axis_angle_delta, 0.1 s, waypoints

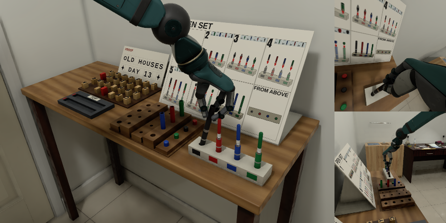R 674 -215 920, -9 15 -99, 86 -49 -15, 2, tips 16 36 124, 25 52 126, 6 56 125. Camera 322 -692 1257, 39 78 -48, 88 -48 -7

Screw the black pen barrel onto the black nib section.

position: -1.6 -0.1 0.0; rotation: -0.14 -0.90 -0.41 8.7; gripper: 0.0; thumb: 0.1 1.2 -0.4; index: -0.3 -0.7 -0.3; middle: 0.0 -0.7 -0.3
